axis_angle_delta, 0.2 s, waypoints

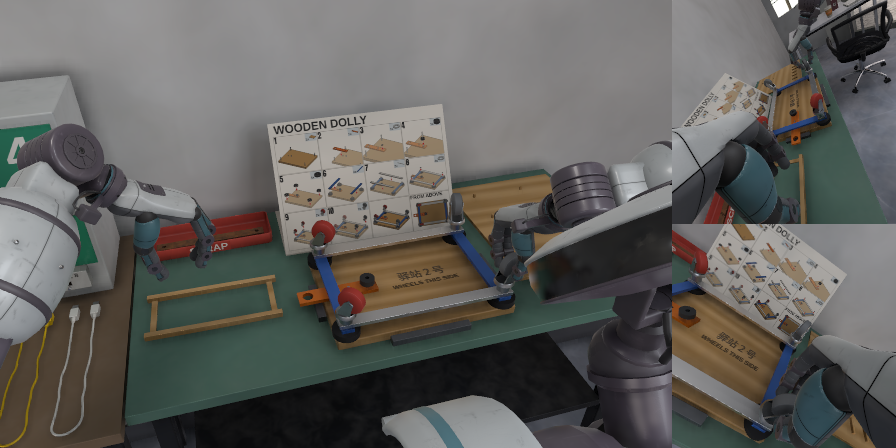R 613 -163 109, 0 0 -100, 100 -1 0, 24, tips 17 36 152, 31 79 155, 6 82 155. L 658 432 214, 0 0 -100, -34 94 0, 42, tips 21 -27 153, 29 -90 155, 5 -89 155. Base. Camera -89 341 771, 80 -19 -57, -25 -97 -3

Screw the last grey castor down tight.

right position: -0.1 0.0 0.0; rotation: 0.00 0.00 1.00 5.5; gripper: 2.5; thumb: -0.1 -0.1 0.0; index: 0.0 -0.1 0.0; middle: 0.0 0.1 0.0
left position: 0.0 0.0 0.0; gripper: 4.2; thumb: 0.0 0.0 0.0; index: 0.0 0.0 -0.1; middle: 0.0 0.0 0.0
base: 0.0 0.0 0.0
